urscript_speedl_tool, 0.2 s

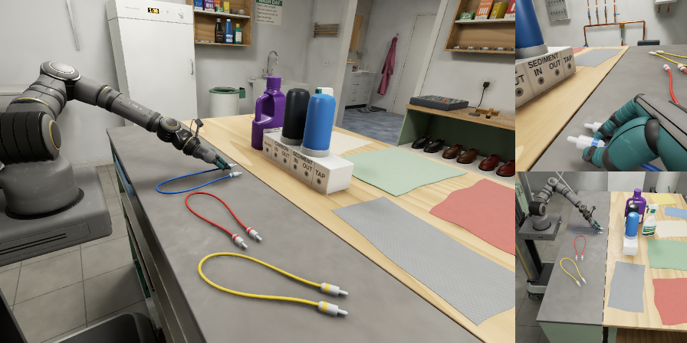R -85 364 809, 64 65 40, 53 0 -85, 1, tips 13 30 104, 13 51 105, 5 37 60. Base. Camera 1248, 2 42 91, 100 -5 0

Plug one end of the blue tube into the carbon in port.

speedl(in_tool([0.013, -0.001, -0.014, 0.00, 0.00, 0.00]), a=5)
rq_move(255)
set_thumb([-0.005, -0.045, 0.025])
set_index([-0.007, 0.047, 0.025])
set_middle([0.000, 0.001, -0.008])
set_base([0.000, 0.000, 0.00])
